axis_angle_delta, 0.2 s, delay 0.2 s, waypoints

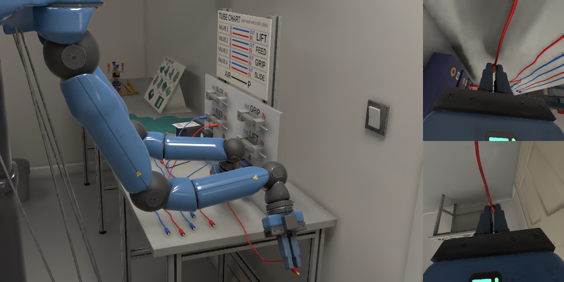R 559 -352 75, 1 -58 -82, 100 1 0, 11. L 580 191 46, 4 57 -82, -100 6 -1, 11. Base. Camera -2 -1279 734, 33 89 -31, 94 -34 2

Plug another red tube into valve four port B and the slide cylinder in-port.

right position: -0.7 0.2 1.9; rotation: 0.90 0.43 -0.02 0.5; gripper: 0.0
left position: -1.0 -0.5 4.4; rotation: 0.40 0.63 0.67 0.7; gripper: 0.0
base: 0.0 0.0 0.0
